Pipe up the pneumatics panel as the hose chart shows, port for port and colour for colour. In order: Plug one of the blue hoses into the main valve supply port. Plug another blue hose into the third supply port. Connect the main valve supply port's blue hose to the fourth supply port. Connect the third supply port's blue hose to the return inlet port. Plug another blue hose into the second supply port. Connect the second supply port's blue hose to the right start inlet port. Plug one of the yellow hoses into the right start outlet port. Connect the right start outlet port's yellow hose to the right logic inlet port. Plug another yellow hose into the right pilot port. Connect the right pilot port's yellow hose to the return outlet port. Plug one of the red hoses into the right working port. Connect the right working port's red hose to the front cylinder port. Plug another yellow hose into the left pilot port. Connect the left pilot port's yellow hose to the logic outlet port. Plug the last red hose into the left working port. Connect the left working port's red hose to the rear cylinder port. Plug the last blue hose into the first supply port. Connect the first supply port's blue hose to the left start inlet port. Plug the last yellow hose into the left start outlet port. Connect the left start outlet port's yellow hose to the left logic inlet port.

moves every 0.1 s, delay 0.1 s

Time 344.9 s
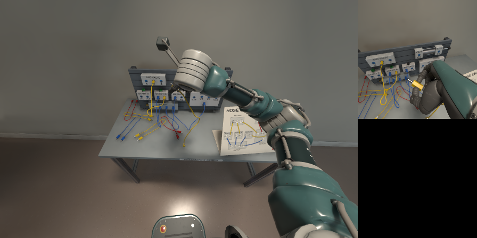C549 R501575349453581534559500581003t519533606i518558608m507545563r490543556l478542551e585572302 E495548

R549532501497515497500e533511475
R547532504497515497500
R542533514497516497500t500505498i501495497
R535533526497518498500
R522531540497519499500i501494497
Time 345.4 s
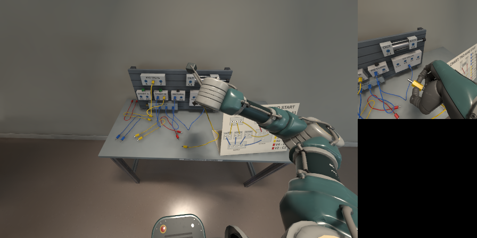C549 R524591353466585541577500564003t519533607i518558608m507545563r490543556l478542551e595576293 E495548

R511529548497519499500t500506497e477509516
R505527552498518499500t501508496i502493496e469507521
R505525552498518500500t501509496i502492496e466506521
R509526549498518501500t501510496i501491495e466506519
R515528545498518501500t501511495i501490494e468505516
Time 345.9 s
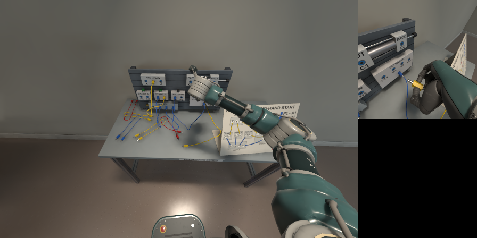C549 R533609380483588545595502532003t518533606i519558607m507545563r490543556l478542551e580582302 E495548

R526530536499516502500t502511495e480505509
R536530525499514502500i502490495
R541528515500512502500
R539525509500510502500
R534521506500507502500
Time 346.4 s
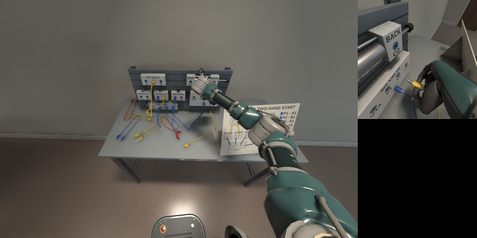C549 R550625395492589546600506506003t518534606i519557607m507545563r490543556l478542551e576585303 E495548

R529518504501506502500
R523514503501505501500t501507497i501493497
R517510502t501504498i501496498
R509505501500501500500
Rt501505498
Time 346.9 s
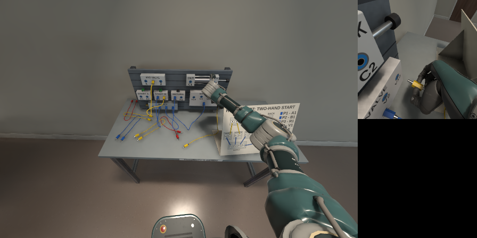C549 R563632398493588546600508498003t518533607i518557608m507545563r490543556l478542551e578587301 E495548

hold
hold
hold
hold
R498500504500500499500
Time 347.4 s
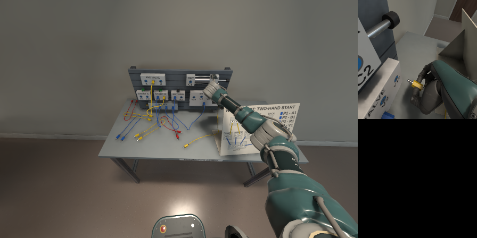C549 R564633398494588546600508498003t519533607i519558608m507545563r490543556l478542551e578587301 E495548

R498500509
R498500507
hold
hold
hold
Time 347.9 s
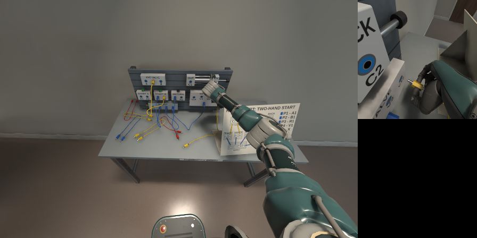C549 R564633401494589546600508498003t519533607i519558608m507545563r490543556l478542551e575586302 E495548

hold
R499499499
hold
R499499500500499500500
R500500505499493500500e502495500
R500501510499487500500
R501501509499489500500t501506497
